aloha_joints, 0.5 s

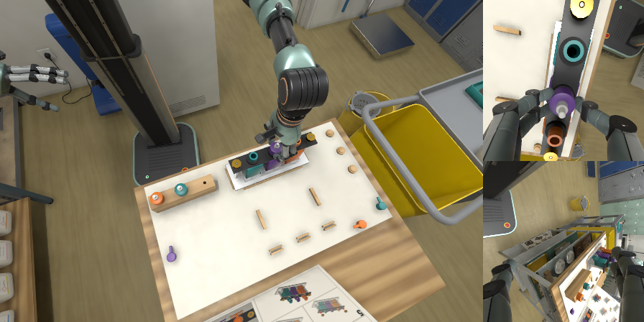R joints -42 8 136 55 -90 -83, 188 -76 196, -3 76 -65, 1 65 76, 126, tips 0 -75 146, 12 74 147, -12 74 147. L joints 1 47 91 48 -92 20, 421 490 153, 0 0 -100, -94 -33 0, 24, tips 0 21 145, 12 -21 146, -12 -20 146. Torso joints 945. Base. Camera 660 321 692, -37 11 -92, 18 98 5
[0.015, 0.829, 1.596, 0.833, -1.601, 0.355, 0.19, 0.000, 0.021, 0.145, 0.012, -0.021, 0.146, -0.012, -0.020, 0.146, -0.735, 0.142, 2.373, 0.964, -1.567, -1.448, 1.00, 0.000, -0.075, 0.146, 0.012, 0.074, 0.147, -0.012, 0.074, 0.147, 0.945, 0.000, 0.000, 0.000]

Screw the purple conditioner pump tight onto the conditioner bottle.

[0.017, 0.827, 1.594, 0.832, -1.602, 0.301, 0.23, 0.000, 0.024, 0.145, 0.012, -0.024, 0.147, -0.012, -0.023, 0.146, -0.734, 0.142, 2.374, 0.963, -1.567, -1.447, 1.00, 0.000, -0.075, 0.146, 0.012, 0.074, 0.147, -0.012, 0.074, 0.147, 0.945, 0.000, 0.000, 0.000]
